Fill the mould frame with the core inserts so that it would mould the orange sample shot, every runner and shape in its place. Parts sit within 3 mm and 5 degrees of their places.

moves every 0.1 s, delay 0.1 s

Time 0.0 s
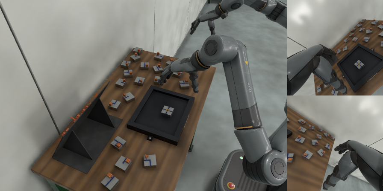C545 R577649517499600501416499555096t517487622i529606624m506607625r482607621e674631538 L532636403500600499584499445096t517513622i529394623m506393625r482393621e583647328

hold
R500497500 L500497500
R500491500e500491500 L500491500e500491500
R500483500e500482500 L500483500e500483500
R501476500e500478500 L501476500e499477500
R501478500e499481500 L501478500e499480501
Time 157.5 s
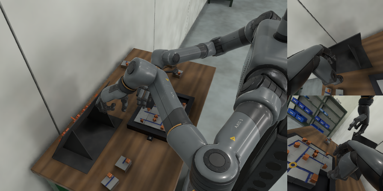C545 R502685435479593471446464424054t517513624i527583625m506583625r487540566e603664510 L471656392501600500600499492052t517487624i527419625m506419625r487460567e536614308

R519500554507535492500e542513503
R518502557507537491500
R518504556506538490500
R517505556504537489500
R517505556503536489500
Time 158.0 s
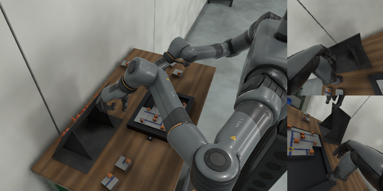C545 R512685465484598494406483472056t517511624i527583625m506583625r487540566e621670511 L472656392501600500600499492052t517487624i527419625m506419625r487460567e536614308

R517506553502534489500
R514512544501528490500
R509517531500520493500
R504518518500511496500
R502514508501505498500
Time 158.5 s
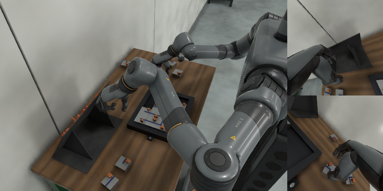C545 R520691488498600500402498521056t517511624i527583625m506583625r487540566e626672509 L472656392501600500600499492052t517487624i527419625m506419625r487460567e536614308

R501509502
hold
hold
hold
R500511500
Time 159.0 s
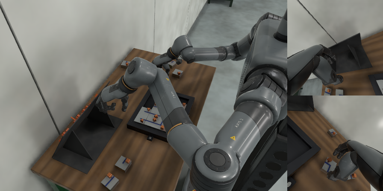C545 R520694489499600501403499523056t517511624i527583625m506583625r487540566e627672508 L472656392501600500600499492052t517487624i527419625m506419625r487460567e536614308

R500521500
R500521500
R499514501
R500507500
hold
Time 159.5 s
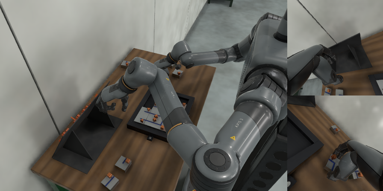C545 R520702489499600501403499523056t517511624i527583625m506583625r487540566e628673507 L472656392501600500600499492052t517487624i527419625m506419625r487460567e536614308

R500500500
hold
Rt500503500i500497500m500497500
Rt500505500i500495500m500495500
Rm500495500
Rt500504500i500495500m500494500
Rt500504500i500495500m500494500
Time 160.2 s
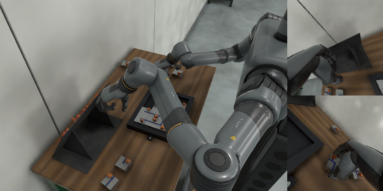C545 R520702489499600501403499523048t517515624i526579625m506579625r487540566e629673507 L472656392501600500600499492052t517487624i527419625m506419625r487460567e536614308

Rt500504500i500495500m500499500
Rt501507499i500497499m500496498
Rt502523495i499490498m500489496r500500498
Rt503537489i499482496m500482494r500500497
Rt504540486i498480495m500480493
Rt504540486i498478495m500478493r500500497
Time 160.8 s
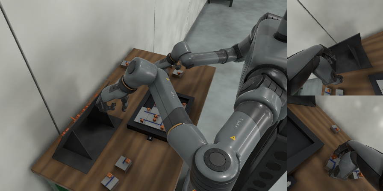C545 R520702489499600501403499523042t516518623i526576624m506576624r487541564e629673507 L472656392501600500600499492052t517487624i527419625m506419625r487460567e536614308

Rr500500497
hold
R500498500r500500497
R500496500
R500488499500499500500
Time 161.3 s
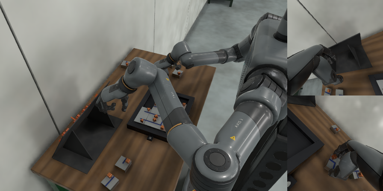C545 R520702489499600501403499523041t516518624i526576625m506576625r487541559e629673507 L471656392501600500600499492052t517487624i527419625m506419625r487460567e536614308

R499478497500497500500r500501498
R497467489500491500500
R494460480500483500500
R492468470500474500500r500501499
R491480463500468500500
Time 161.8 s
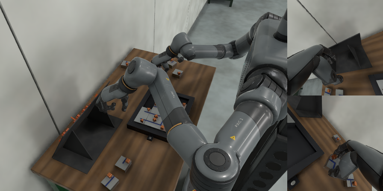C545 R517687481499600501400499499041t516518624i526575625m506576625r487542557e621669511 L472656392501600499600499492052t517487624i527419625m506419625r487460567e536614308

R490491458500464500500
R488496456499462500500
R488498456499462500500
R489498456499462500500
R490499459499464500500t506540486
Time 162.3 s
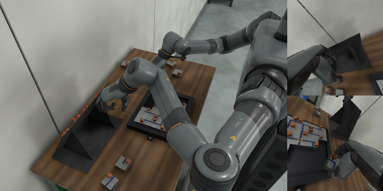C545 R511685458500600500423500436041t516518624i526575625m506576625r486542557e605663513 L471656392501600499600499492052t517487624i527419625m506419625r487460567e536614308

R490499462499466501500
R492501470499473501500
R494503478499480500500
R497505488500489500500
R499505495500496500500
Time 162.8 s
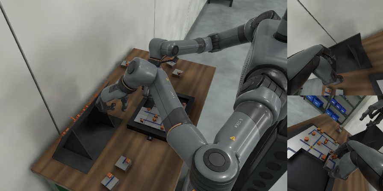C545 R507687444499600500459499409041t517518624i526575625m506576625r486542557e591659508 L471656392501600500600499492052t517487624i527419625m506419625r487460567e536614308

R500503499
hold
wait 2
R500499500
R500501500
R500503500
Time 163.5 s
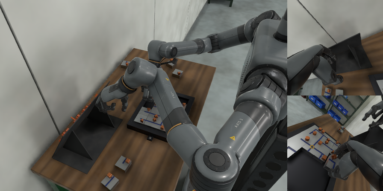C545 R507688443499600499459499409041t517518624i526575625m506575625r486542557e591659508 L471656392501600500600499492052t517487624i527419625m506419625r487460567e536614308

R500504500
R500504500
R500504500
R500504500
R501504500
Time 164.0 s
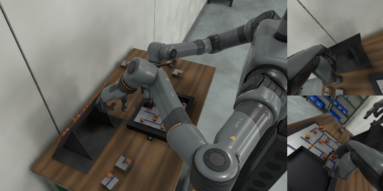C545 R507691444499600499459499409041t517518624i526575625m506575625r486542557e592660507 L471656392501600500600499492052t517487624i527419625m506419625r487460567e536614308

R501504500
R501504499
R501504499
R502503499
R501503500
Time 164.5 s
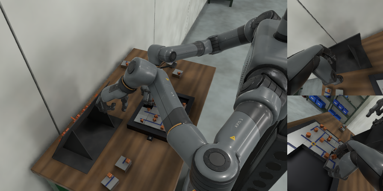C545 R507694443500600499459499409041t517518624i526575625m506575625r486542557e593661507 L471656392501600500600499492052t517487624i527419625m506419625r487460567e536614308

R501504500
R501505500
R501504500
R501504500
R501504500
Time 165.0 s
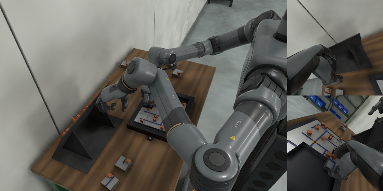C545 R507697443499600499459499409041t517518624i526575625m506575625r486542557e593662506 L471656392501600500600499492052t517487624i527419625m506419625r487460567e536614308

R501503500
hold
hold
R501501500500499499500t503528493i499486497m500486496
R501500500t501507499i500497499m500497499
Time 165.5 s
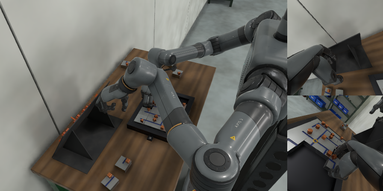C545 R507698443499600499459499409041t517518624i526575625m506575625r486542557e593662506 L472656392501600500600499492052t517487624i527419625m506419625r487460567e536614308

Rt500499500i500501500m500501500
R501499500498500501500t500499500i500501500m500501500
R501497502490500505500t500499500i500502500m500502500
R500494505480500509500t500499500i500502500m500502500
R501492505476500511500t500493499i501506500m500506500r500499502
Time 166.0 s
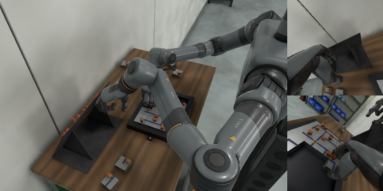C545 R507697444493599484460483410048t516514624i526578625m506578625r486542557e599665507 L472656392501600500600499492052t517487624i527419625m506419625r487460567e536614308

R500493502477500511500t500495499i500504500m500504500r500499505
R496496493485501507500t500498500i500501500m500501500r500498506
R493499484493501503500r500499506
R492499482t501504501m500499500r500499505
R494499486
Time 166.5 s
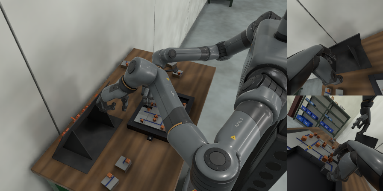C545 R505695439483591462463458417055t516510624i527581625m506581625r487540565e604670504 L472656392501600500600499492052t517487624i527419625m506419625r487460567e535614308

R497499493t501504500
R499500498
Rt500505500
Rt500505500
R500498499t500503500i500502500m500502500
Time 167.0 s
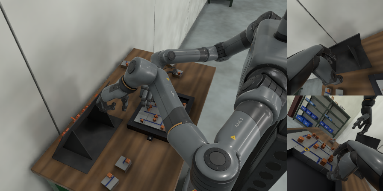C545 R504694438483591462463459417055t517510624i527581625m506581625r487540566e602670503 L472656392501600499600499492052t517487624i527419625m506419625r487460567e536614308

R501491501
R503483505501500500500
R508477514502500499500
R515477524504501498500t500499500
R523485536505502497500
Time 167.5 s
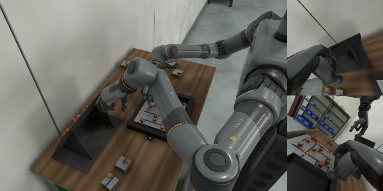C545 R507686443484592465462462416054t517513624i527583625m506583625r487540566e605667508 L471656392501600500600499492052t517487624i527419625m506419625r487460567e536614308

R529495545507502496500t500498500
R532501549508502496500
R533503551508502495500
R535503553509502495500
R536502553509503495500
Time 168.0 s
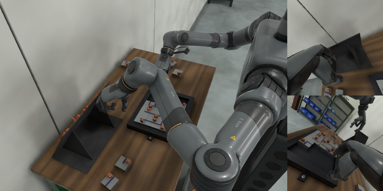C545 R524685469489597480456477413056t517511624i527583625m506583625r487540566e623660520 L472656392501600500600499492052t517487624i527419625m506419625r487460567e536614308

R536503553509503494500
R535503553509502494500
R532504551508502495500
R529506545507502495500
R523512536506502496500
